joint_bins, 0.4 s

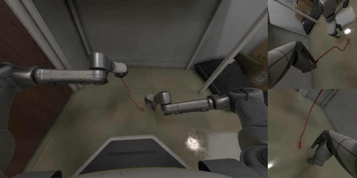R joints 51 55 -92 116 16 -48 64, 542 -155 82, 2 -11 -99, 81 58 -5, 23, tips 14 23 134, 16 77 136, 7 47 80, -11 44 71. L joints 72 55 -77 125 41 -53 17, 626 58 337, 48 14 -87, -28 96 0, 0, tips 17 -39 134, 17 -60 136, 7 -49 68, -11 -47 60. Torso joints 55. Base. Head -3 48. Camera 132 -4 752, 67 -3 -75, -5 -100 0

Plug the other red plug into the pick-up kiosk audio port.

122 106 134 126 120 72 166 42 128 130 128 128 126 128 128 128 128 128 128 129 128 128 128 128 128 128 128 1 128 128 128 128 128 128 128 128 128 128 128 128 128 128 128 128 128 128
